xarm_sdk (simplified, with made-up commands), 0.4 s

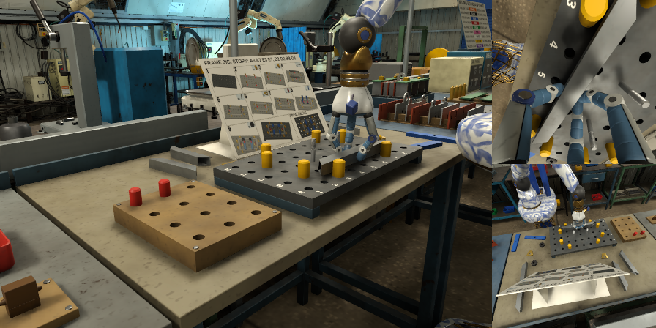R 357 353 61, -1 2 -100, 100 -1 -1, 16, tips 0 -26 146, 7 9 142, -5 9 142. Base. Camera -87 1107 298, 69 -66 -29, -70 -72 -2
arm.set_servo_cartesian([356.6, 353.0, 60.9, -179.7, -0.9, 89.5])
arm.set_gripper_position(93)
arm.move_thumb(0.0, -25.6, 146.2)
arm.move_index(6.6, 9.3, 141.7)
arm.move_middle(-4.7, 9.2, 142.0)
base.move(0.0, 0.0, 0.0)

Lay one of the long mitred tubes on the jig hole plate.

arm.set_servo_cartesian([354.4, 352.6, 60.5, -179.6, -0.8, 89.5])
arm.set_gripper_position(7)
arm.move_thumb(0.0, -1.9, 135.3)
arm.move_index(-7.4, -4.5, 129.8)
arm.move_middle(9.3, -7.6, 128.9)
base.move(0.0, -0.1, 0.0)
